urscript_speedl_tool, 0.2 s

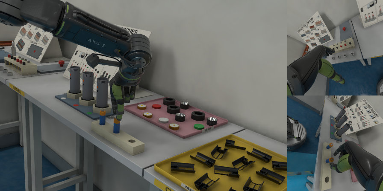R -50 336 874, 0 100 0, -29 0 96, 16, tips 15 25 124, 15 69 125, 6 44 74, -10 40 66, -22 39 60. L -674 240 1439, 1 100 0, -47 0 -88, 96, tips 15 12 123, 21 -106 124, 4 -106 125, -13 -107 122, -28 -104 102. Base. Camera 422, 2 31 95, 100 -7 0

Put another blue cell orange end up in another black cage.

speedl(in_tool([-0.003, -0.001, 0.066, 0.00, 0.00, 0.00]), a=5) # right
rq_move(213) # right
set_thumb([0.000, 0.000, 0.000]) # right
set_index([0.000, 0.000, 0.000]) # right
set_middle([0.000, 0.000, 0.000]) # right
set_ring([0.000, 0.000, 0.000]) # right
set_little([0.000, 0.000, 0.000]) # right
speedl(in_tool([0.000, 0.000, 0.000, 0.00, 0.00, 0.00]), a=5) # left
rq_move(0) # left
set_thumb([0.000, 0.000, 0.000]) # left
set_index([0.000, 0.000, 0.000]) # left
set_middle([0.000, 0.000, 0.000]) # left
set_ring([0.000, 0.000, 0.000]) # left
set_little([0.000, 0.000, 0.000]) # left
set_base([0.000, 0.000, 0.00])
